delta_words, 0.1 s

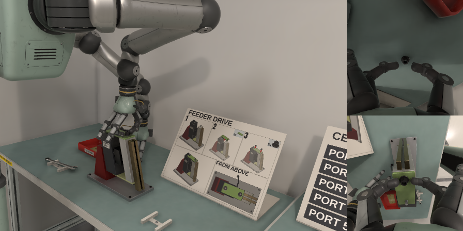R -144 389 1058, -1 100 0, -65 0 -76, 22, tips 0 -21 129, 23 103 129, 0 19 131, -23 102 130. L -118 575 1294, 0 100 -2, 16 2 99, 24, tips 0 22 129, 23 -102 129, 0 -20 131, -23 -102 129. Base. Camera 598, 2 28 96, 100 -6 0

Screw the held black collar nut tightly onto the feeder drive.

R right 0 ccw 25 open 1t500499500i500500500m500501500r500501499 L right 0 close 1t500500500i500500500m500500500r500500500 B500500500
